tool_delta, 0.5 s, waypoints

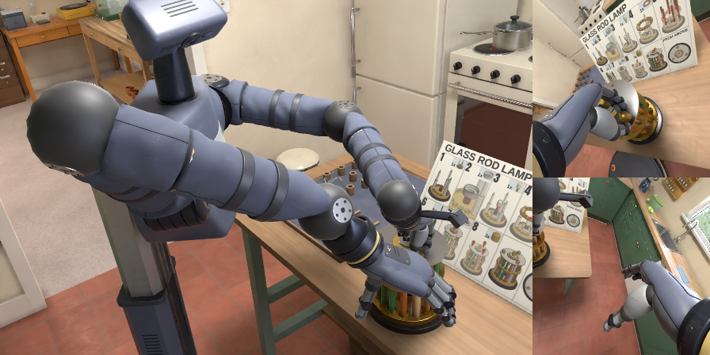R 142 552 541, 0 100 0, 100 0 -3, 96, tips 15 -12 123, 21 106 124, 4 106 125, -13 107 122, -28 104 102. L 248 688 827, 0 100 0, -51 0 -86, 29, tips 15 -25 125, 24 -69 125, 6 -69 125, -10 -40 66, -22 -39 59. Base. Camera 892, -5 49 87, 99 11 0

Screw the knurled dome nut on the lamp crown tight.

R500500500 L500500500500500500486t500495500i500510500m500510500r500499500l500500500 B500500500
